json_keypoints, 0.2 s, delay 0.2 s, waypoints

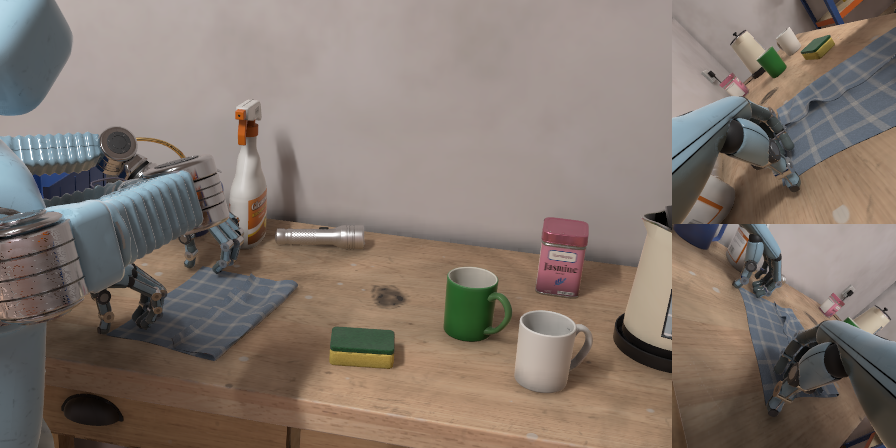R 301 213 903, 5 -1 -100, 100 -1 5, 38, tips 16 62 127, 25 117 127, 6 117 127, -11 118 122, -28 120 106. L 504 352 903, 4 -4 -100, -68 73 -6, 37, tips 16 -63 128, 24 -116 127, 7 -116 127, -11 -116 123, -28 -119 106. Camera -169 -1101 1643, 50 78 -38, 85 -53 5
{"right": {"points": [294.8, 214.2, 1023.0, 272.1, 213.8, 901.6, 330.5, 213.1, 904.8], "thumb": [16.1, 61.7, 127.3], "index": [25.0, 116.7, 127.2], "middle": [6.1, 116.8, 127.2], "ring": [-11.2, 117.6, 122.1], "little": [-27.6, 120.3, 106.3]}, "left": {"points": [499.5, 357.4, 1022.8, 484.8, 372.8, 901.3, 523.1, 331.2, 904.6], "thumb": [16.0, -62.7, 127.5], "index": [24.5, -116.0, 127.5], "middle": [6.7, -115.6, 127.2], "ring": [-11.1, -116.3, 122.7], "little": [-28.0, -119.2, 106.0]}}

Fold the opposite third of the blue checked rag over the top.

{"right": {"points": [294.8, 214.1, 1013.3, 272.2, 214.0, 891.9, 330.4, 213.6, 895.1], "thumb": [16.3, 62.0, 128.2], "index": [24.9, 116.4, 127.1], "middle": [6.0, 116.8, 127.0], "ring": [-11.2, 116.8, 122.4], "little": [-27.7, 120.6, 106.4]}, "left": {"points": [499.9, 357.5, 1013.4, 485.2, 373.2, 892.0, 523.4, 331.3, 895.2], "thumb": [16.3, -63.0, 127.4], "index": [24.5, -116.1, 127.4], "middle": [6.6, -114.9, 127.6], "ring": [-11.0, -115.6, 122.4], "little": [-27.3, -118.6, 106.8]}}
